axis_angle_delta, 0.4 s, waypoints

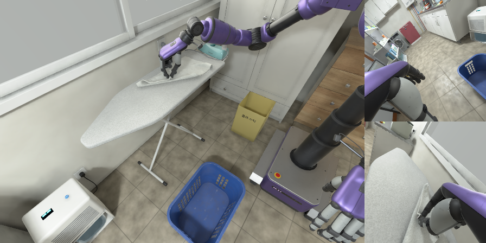R 449 -1039 913, 5 -5 -100, 76 -64 7, 0, tips 27 71 215, 29 98 218, 12 77 115, -17 73 102, -38 71 93. L 662 -5 791, 0 0 -100, -100 0 0, 168, tips 26 18 216, 37 -182 218, 7 -183 219, -22 -184 213, -49 -181 180. Camera 1195 -330 1591, -51 -42 -75, -62 78 -1

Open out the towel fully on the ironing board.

right position: 0.7 0.6 1.3; rotation: 0.21 0.13 -0.97 2.1; thumb: 0.2 2.6 -1.0; index: 0.4 -2.6 -1.0; middle: 0.0 0.2 -0.5; ring: -0.1 0.2 -0.4; little: 0.0 0.2 -0.3
left position: 0.0 0.0 0.0; index: 0.0 0.0 0.0; middle: 0.0 0.0 0.0
